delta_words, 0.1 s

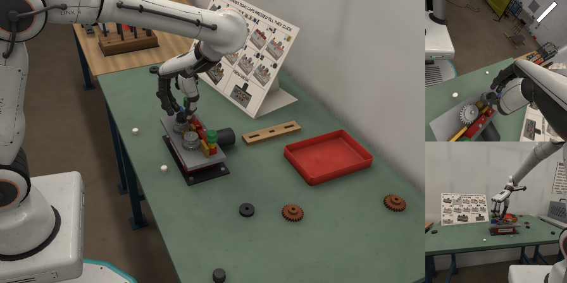R -85 622 885, 1 100 1, -78 0 62, 28, tips 21 42 177, 34 91 178, 9 92 178, -14 57 94, -30 56 84. Base. Camera 755, 0 64 77, 100 0 0

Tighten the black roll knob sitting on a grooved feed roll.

R down 5 tipnear 1 ccw 6 close 8t501504499i500497499m500498499r500500499l500500500 B500500500
